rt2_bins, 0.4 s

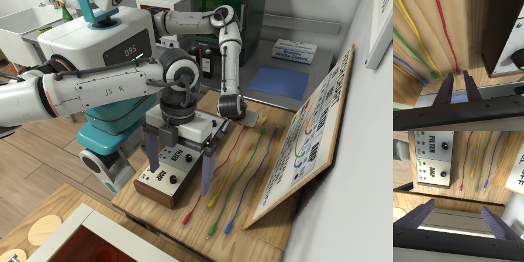R 470 -254 198, 0 -17 -98, 100 0 0, 128. L 488 175 28, 1 64 -77, -100 3 0, 28. Base. Camera 683 -510 657, -38 62 -69, 87 49 -4

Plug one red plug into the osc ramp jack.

0 128 128 128 128 128 128 0 128 128 120 128 128 128 199 128 128 128
